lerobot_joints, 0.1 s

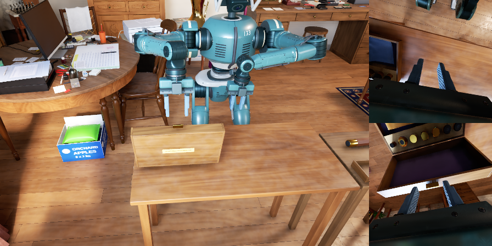R joints 106 42 -94 69 -88 89 -154, 605 -307 1038, 24 0 -97, 0 100 0, 55. L joints 100 14 -100 105 -83 77 -90, 375 -23 905, 1 -6 -100, 0 100 -6, 32. Torso joints 337. Base. Camera 1341 -342 1529, -81 7 -59, 8 100 0
{"right_j1.pos": 106.2, "right_j2.pos": 42.1, "right_j3.pos": -93.5, "right_j4.pos": 68.6, "right_j5.pos": -87.9, "right_j6.pos": 88.8, "right_j7.pos": -153.8, "right_grip.pos": 50, "left_j1.pos": 100.2, "left_j2.pos": 13.8, "left_j3.pos": -100.4, "left_j4.pos": 104.9, "left_j5.pos": -82.7, "left_j6.pos": 76.6, "left_j7.pos": -90.2, "left_grip.pos": 29, "t1.pos": 337.0, "forward.pos": 0.0, "left.pos": 0.0, "turn_left.pos": 0.0}

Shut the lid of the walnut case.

{"right_j1.pos": 105.8, "right_j2.pos": 40.0, "right_j3.pos": -93.3, "right_j4.pos": 65.6, "right_j5.pos": -88.2, "right_j6.pos": 88.0, "right_j7.pos": -154.7, "right_grip.pos": 50, "left_j1.pos": 101.3, "left_j2.pos": 15.0, "left_j3.pos": -100.7, "left_j4.pos": 106.6, "left_j5.pos": -81.8, "left_j6.pos": 78.6, "left_j7.pos": -90.0, "left_grip.pos": 29, "t1.pos": 337.0, "forward.pos": 0.0, "left.pos": 0.1, "turn_left.pos": 0.0}
